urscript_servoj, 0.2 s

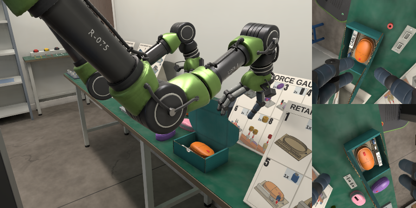R joints -15 31 82 5 -90 -155, 617 -23 200, -32 27 -91, -94 2 34, 95, tips 0 -56 145, 12 55 146, -12 56 147. L joints 2 19 102 1 -97 -146, 572 179 201, -18 -38 -91, 84 43 -34, 28, tips 0 23 145, 12 -22 146, -12 -22 146. Torso joints 687. Base. Camera 154 -615 505, 30 89 -35, 94 -33 -5
servoj([-0.2537, 0.5453, 1.4318, 0.0950, -1.5673, -2.7102]) # right
rq_move(64) # right
set_thumb([0.000, -0.056, 0.145]) # right
set_index([0.012, 0.055, 0.146]) # right
set_middle([-0.012, 0.056, 0.147]) # right
servoj([0.0266, 0.3276, 1.7840, 0.0256, -1.6967, -2.5569]) # left
rq_move(199) # left
set_thumb([0.000, 0.023, 0.145]) # left
set_index([0.012, -0.022, 0.146]) # left
set_middle([-0.012, -0.022, 0.146]) # left
set_torso([0.687])
set_base([0.000, 0.000, 0.0000])

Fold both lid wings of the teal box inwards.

servoj([-0.2637, 0.5504, 1.3308, 0.1325, -1.4834, -2.8093]) # right
rq_move(107) # right
set_thumb([0.000, -0.043, 0.145]) # right
set_index([0.012, 0.043, 0.147]) # right
set_middle([-0.012, 0.044, 0.147]) # right
servoj([0.0366, 0.2846, 1.7503, 0.0402, -1.6222, -2.5911]) # left
set_index([0.012, -0.022, 0.147]) # left
set_middle([-0.012, -0.022, 0.147]) # left
